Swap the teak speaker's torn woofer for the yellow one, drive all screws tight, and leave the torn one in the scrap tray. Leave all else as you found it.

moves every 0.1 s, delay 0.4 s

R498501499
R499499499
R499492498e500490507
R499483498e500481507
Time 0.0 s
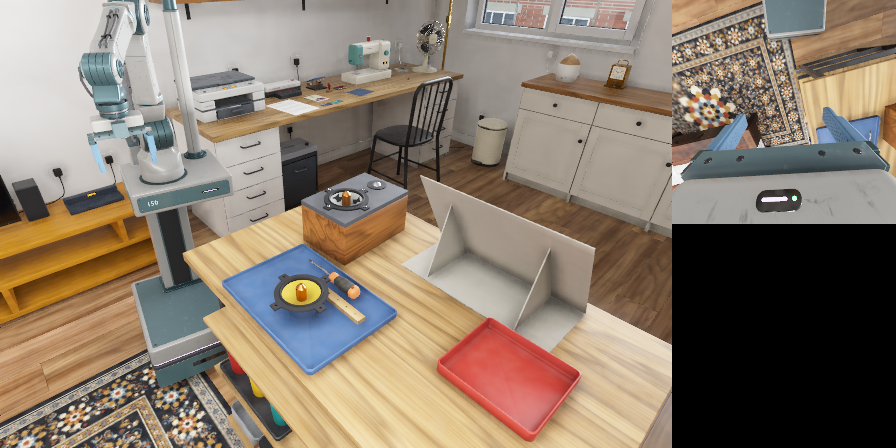C532 R372610495499600499587501549110e352532577

R499478498e499477507
R499478499e499478507
R499480499e499478507
R500483498e500478506
R499490498e501481506
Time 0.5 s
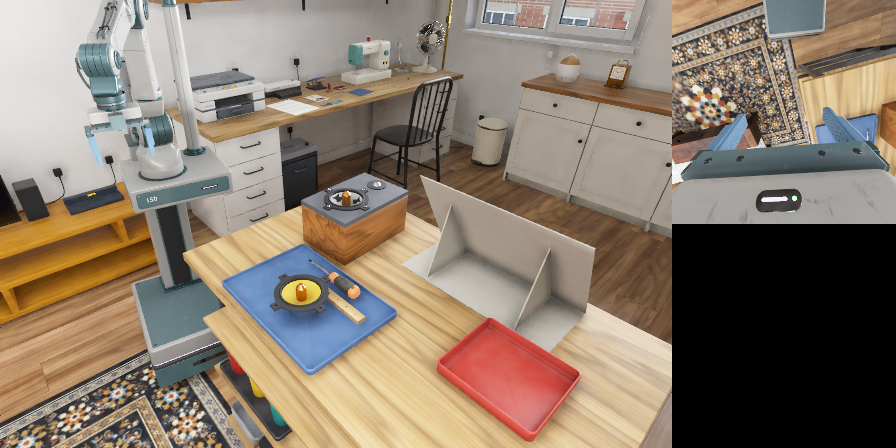C532 R372603495499600499587501549110e352526577

hold
hold
hold
hold
hold
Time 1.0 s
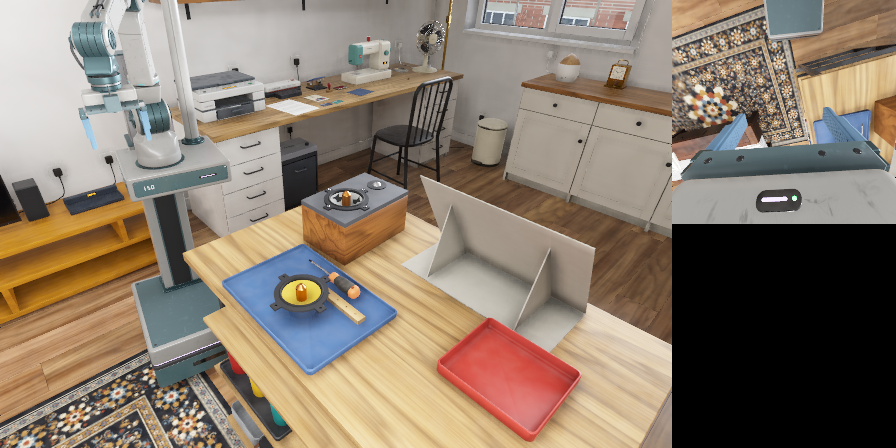C532 R372595495499600499587501549110e352517577

B500500502
B501500510
B503500522
B505500535
R501502498 B506500546
B507500555
R500501499 B508500563
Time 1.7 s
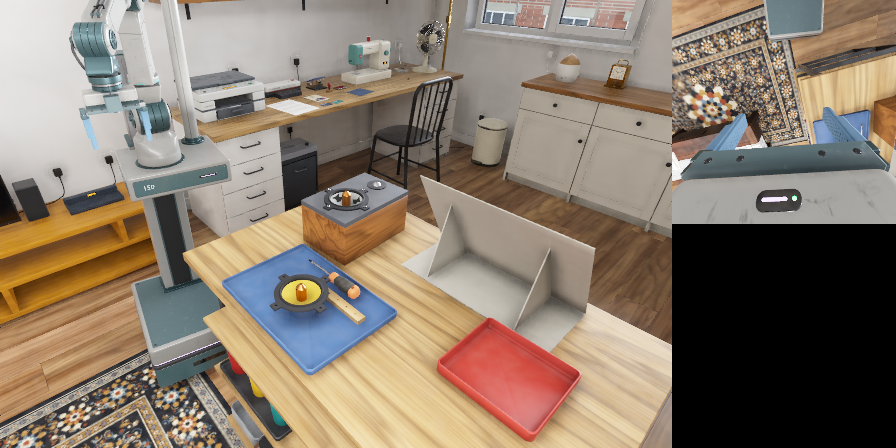C532 R374595496499600499586501550110e353517577

R500501499 B509501569
B509501574
B510501576
B510501577
B510501577
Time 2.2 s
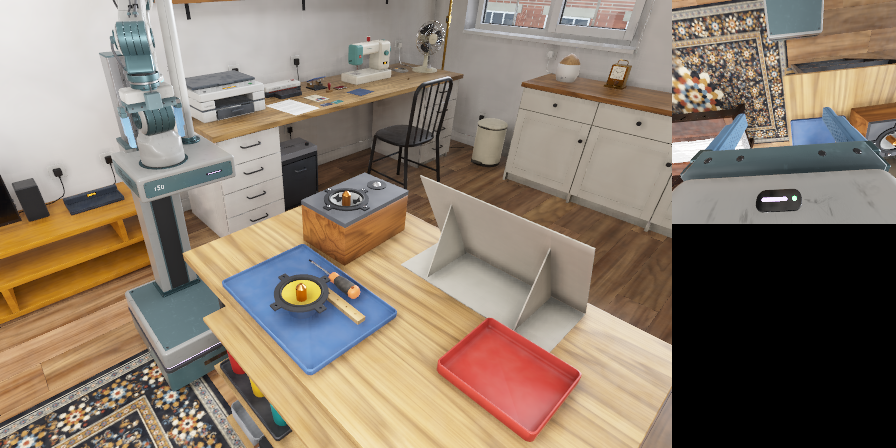C532 R398595502499600499575501566110e362517578

B510501574
B509501568
B508501561
B507501554
B506501544
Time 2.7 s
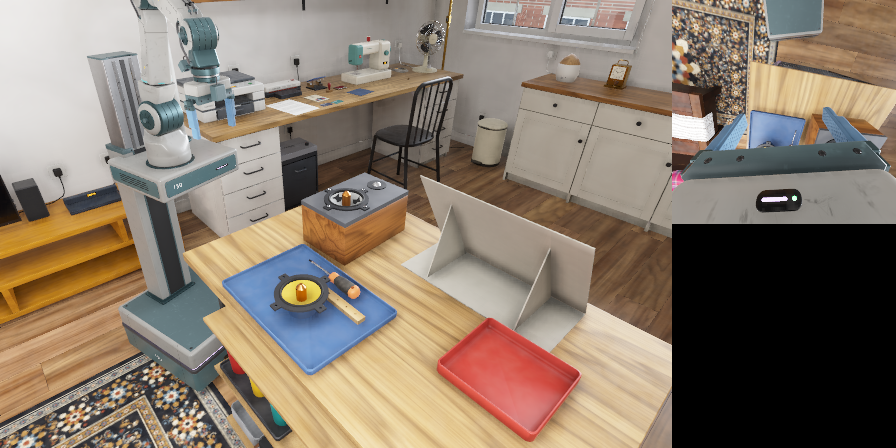C532 R432595522499600499550501586110e373517583

R498500500 B504500533
B502500521
R498501496 B501500509
hold
hold
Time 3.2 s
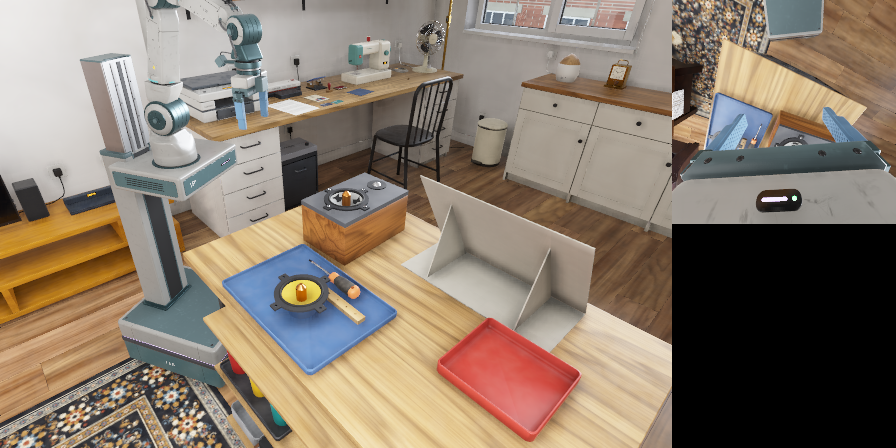C532 R449595540499600499533502594110e379517587

hold
hold
R498500499
B503500495
B508500484
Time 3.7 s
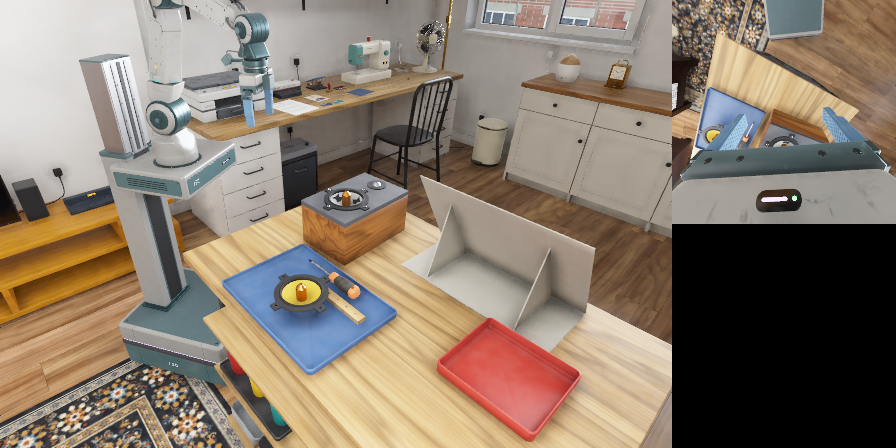C532 R450595540499600499531501595110e380517588

B515500469
R501502497 B521499454
B527499443
R500502497 B531498435
B534498429
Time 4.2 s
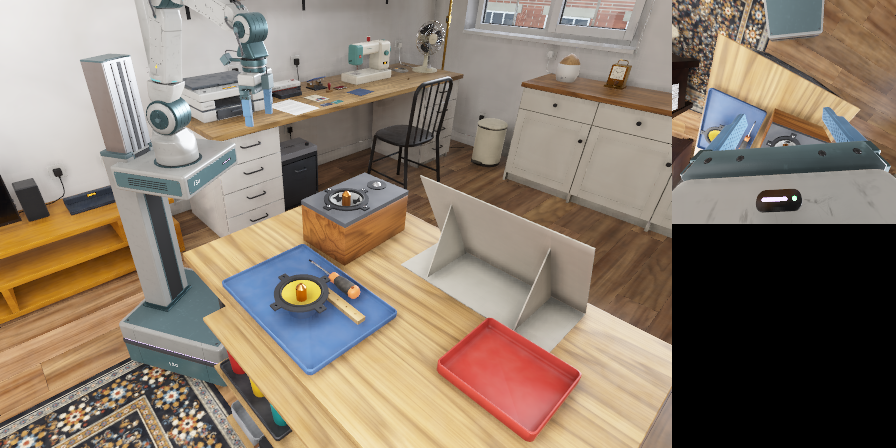C532 R450595537500600499534502594110e382517585

B536497425
R499501497 B537497425
B535497427
B533498433
B529498441
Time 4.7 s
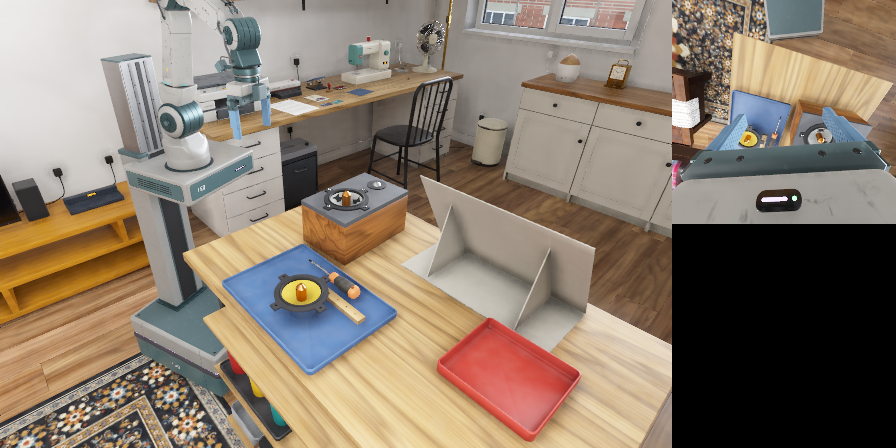C532 R448595509499600499555501584110e393517570

B525498451
R499501500 B519499461
B512499476
R500501500 B505499490
hold
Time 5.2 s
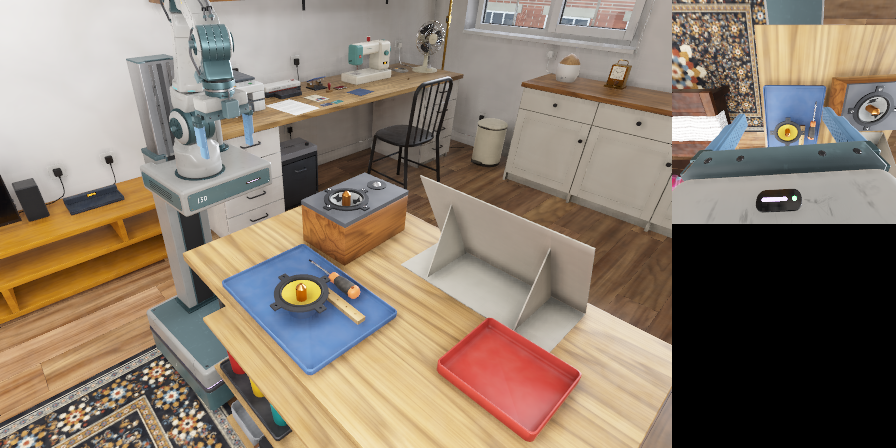C532 R437595478499600499574501567110e400517552

hold
hold
hold
R507504504500506500500 B500500500
R517508510500512499500
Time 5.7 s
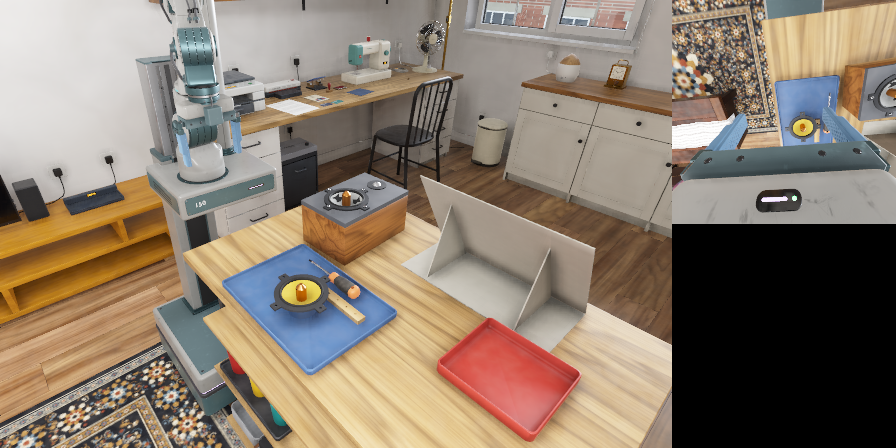C532 R434595472499600499578501562110e401517549

R526512516500519499500
R532516520501524500460
R537519523501526500460
R540521525500527500460
R541521526500527500460
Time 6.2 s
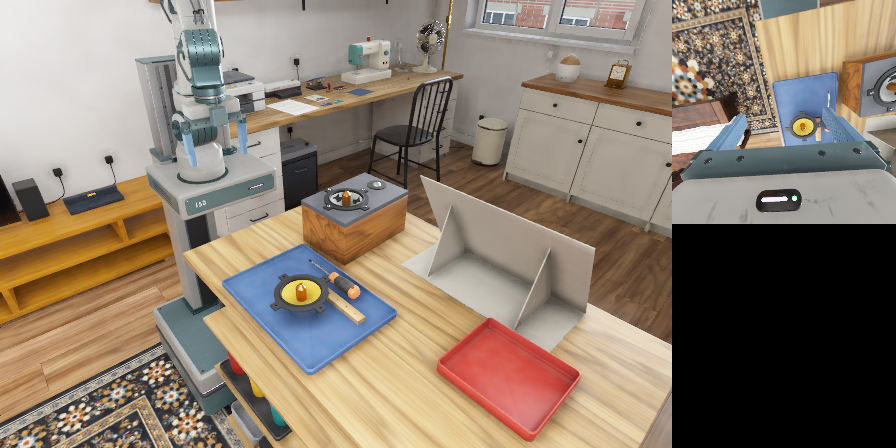C532 R439597475500600499585501552110e401517551

R540521526500527499460
R540521526501527499476
R540520526501527499500
R542520526500527500500
R543519526500527500500
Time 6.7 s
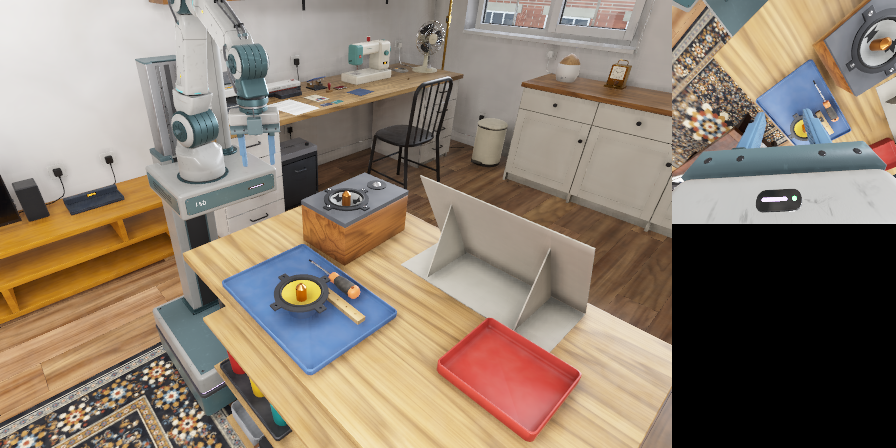C532 R460607489499600500600501504029e408518551

R542519526500527499500
R540519526500527499500
R540519527500527499500
R541520527500527500500
R541520525501527500500
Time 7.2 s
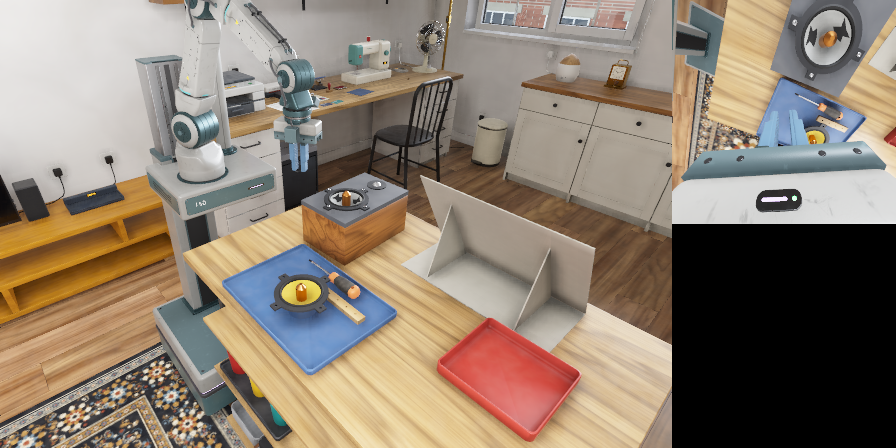C532 R484618504499600500589501455015e421521551

R539519522501527499500
R533517519500527499500
R527515517500527499500
R522514515500527499500
R519513511500526499500
